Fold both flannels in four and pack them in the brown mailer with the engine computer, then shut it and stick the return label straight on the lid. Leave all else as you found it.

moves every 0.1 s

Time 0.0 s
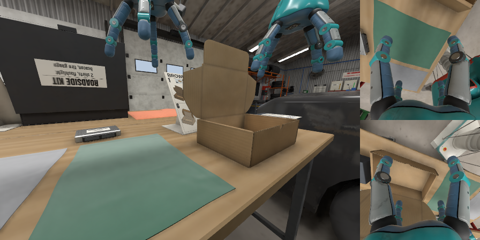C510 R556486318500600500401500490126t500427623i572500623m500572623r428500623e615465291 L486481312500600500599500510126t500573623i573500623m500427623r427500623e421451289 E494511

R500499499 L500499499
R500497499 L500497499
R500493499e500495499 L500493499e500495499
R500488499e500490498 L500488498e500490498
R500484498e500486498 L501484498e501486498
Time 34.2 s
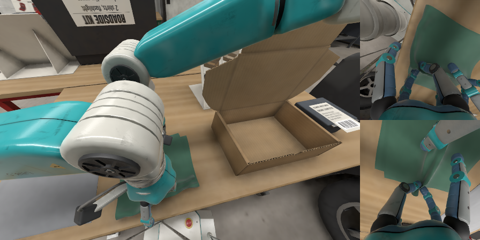C548 R479578298500600500401500516001t500494624i579500621m500508623r424500622e545494290 L486578266500600499401500515000t500504624i556500628m500491624r437500628e415533263 E500548

hold
hold
Ri497500501r502500500 Li496500500
Ri499500500r505500502 Li496500500
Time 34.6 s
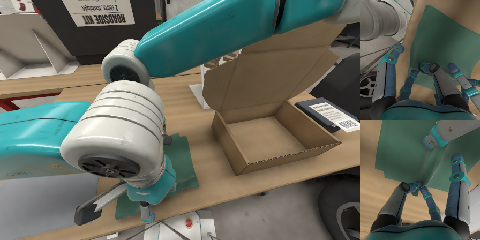C548 R479578298500600500401500516001t500494624i578500621m500508623r425500622e545494290 L486578266500600499401500515000t500504624i549500629m500491624r442500629e415533263 E500548

Ri492500504r508500503 Li496500500
Ri492500503r509500503 Li497500500
Ri492500503r509500503 Li497500500
Ri491500503r509500502
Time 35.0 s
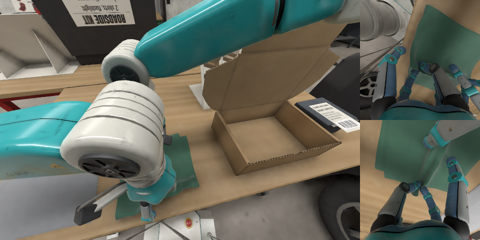C548 R479578298500600500401500516001t500494624i570500625m500508623r434500625e545494290 L486578266500600499401500515000t500504624i546500629m500491624r442500629e415533263 E500548

Ri491500503r509500502 Li498500499
Ri491500502r509500502
Ri491500502r509500502 Li498500499
Ri491500502r509500501 Li497500499
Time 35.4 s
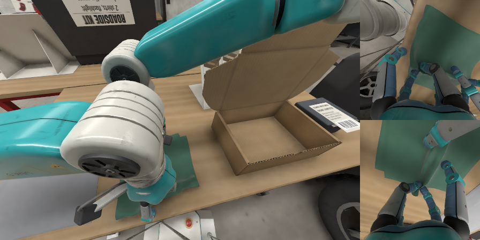C548 R479578298500600500401500516001t500494624i560500627m500508623r444500627e545494290 L486578266500600499401500515000t500504624i543500628m500491624r442500629e415533263 E500548

Ri491500501r509500501 Li497500499
Ri492500501r508500501 Li497500499
R500496500r507500500 L500496500i497500499
R502486504500502500500i495500500 L497485502501502500500i497500499
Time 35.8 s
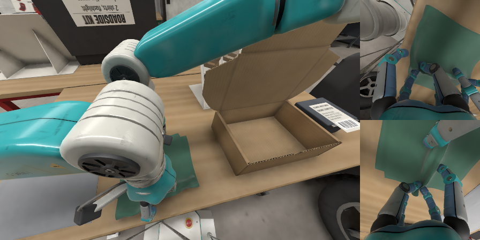C548 R479577298500600500401500516001t500494624i551500629m500508623r453500628e545494290 L486577266500600499401500515000t500504624i539500626m500491624r442500629e415533263 E500548

R503474509500505500500i496500500 L494473506501505500500i497500499
R504464511500508500500i496500500r503500499 L493464511500507500500i497500499
R505459510500510500500i496500500r503500499 L493460514499509500500i497500499
R509461508500513500500r503500499e512476510 L494462511500513500500i497500499
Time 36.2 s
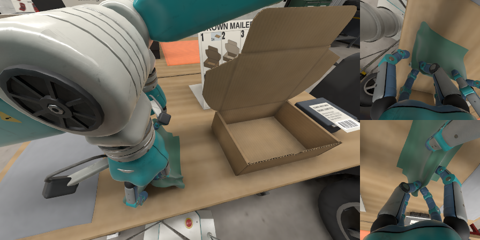C548 R481564303500600500404500526001t500494624i547500629m500508623r458500627e549487293 L484563271500600500403500525000t500504624i536500625m500491624r443500629e413528269 E500548

R512466506500516499500r503500499 L495467507500517500500i497500499e497476525
R514473504500518500500i498500499r503500499 L495473503500519500500e496472527
R515478501500519500500r503500499 L496479502500519500500i498500499e495470525
R517482498500520500500i498500499r503500499 L497483503500519500500i498500499e495465525
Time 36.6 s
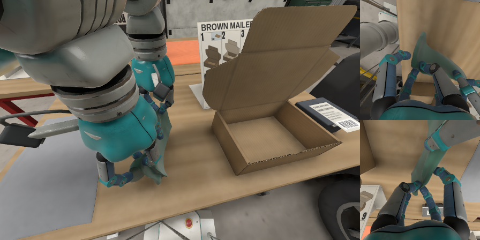C548 R487552305500600500414500551001t500494624i544500628m500508623r461500626e557479296 L482552273500600500413500550000t500504624i533500624m500491624r443500629e412517280 E500548

R517484497500519500500i497500499r503500499 L496484503500519500500e494463524
R516485497500519500500i497500499r503500499 L496485504500519501500e495471518
R515484497500519500500i497500499r503500499 L497485504500519500500e497478512
R515484496499519500500i497500499r503500499 L498485504500519500500e497473513
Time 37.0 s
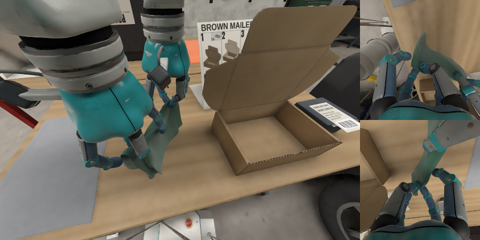C548 R494546303500600500432499573001t500494624i540500627m500508623r465500625e565475298 L480546275500600500431500573000t500504624i532500624m500491624r443500629e410504288 E500548

R516485495499519499500i497500499r503500499 L499485505500519500500e498471513
R515486495500519499500i497500499r503500499 L499485507500519500500
R515487495500519500500i497500499 L498486508499519500500
R514486494500519500500i497500499 L498485508500519500500
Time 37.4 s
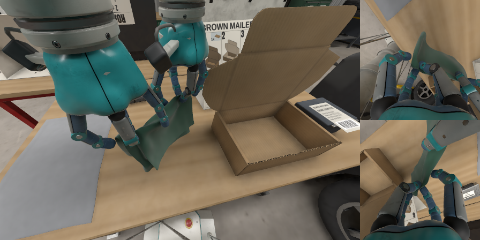C548 R500541302500600500453500588001t500494624i537500626m500508623r467500624e572472298 L480541278500600500452500588000t500504624i532500624m500491624r443500629e409494292 E500548

R514486492500519500500i497500499r501500499 L499484508500519500500
R514485491500518500500i497500499 L499485508500518500500
R513486491500518500500i497500499 L500487508500518500500
R509488493500515500500 L501489507500515500500
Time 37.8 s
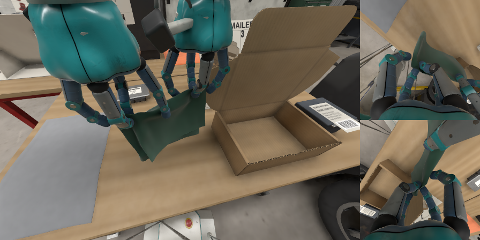C548 R507535298500600500483500598001t500494624i534500624m500508623r469500623e578469297 L479535282500600499482501598000t500504624i532500624m500491624r443500629e408488294 E500548

R507491495500511500500i498500499 L501491506500511500500
R504495497500506499500 L500494503500506500500
hold
R500498499
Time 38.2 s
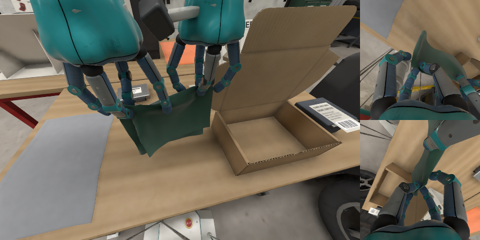C548 R509533297500600500493500600001t500494624i532500624m500508623r469500623e580468297 L479532284500600499492501600000t500504624i532500624m500491624r443500629e408486295 E500548

hold
hold
hold
hold
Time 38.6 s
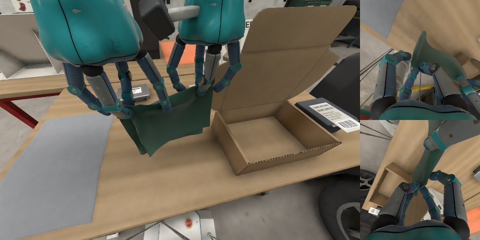C548 R509533297501600500493500600001t500494624i532500624m500508623r469500623e580468297 L479533284500600499492501600000t500504624i532500624m500491624r443500629e408486295 E500548

B500500495
B499500485
B498500471
B497499458
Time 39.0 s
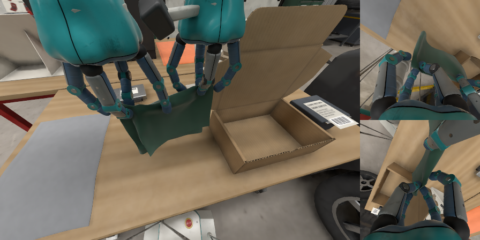C548 R509533297501600500493500600001t500494624i532500624m500508623r469500623e580468297 L479532284500600499492501600000t500504624i532500624m500491624r443500629e408486294 E500548

R501499498500500501500 B497498448
L501499500 B496496440
R501499501 B496495432
B496493425
